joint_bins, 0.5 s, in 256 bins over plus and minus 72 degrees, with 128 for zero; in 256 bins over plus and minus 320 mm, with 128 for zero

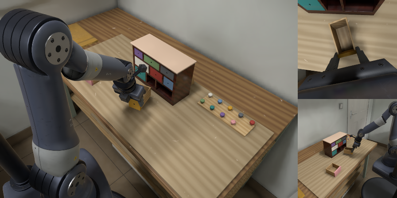R joints -32 18 111 -1 31 2, 401 212 82, 29 17 -94, 52 -86 0, 53. Torso joints 398. Base. Camera 116 -354 747, 37 59 -72, 85 -52 1

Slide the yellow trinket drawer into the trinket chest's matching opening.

112 143 106 103 142 194 101 128 128 128 128
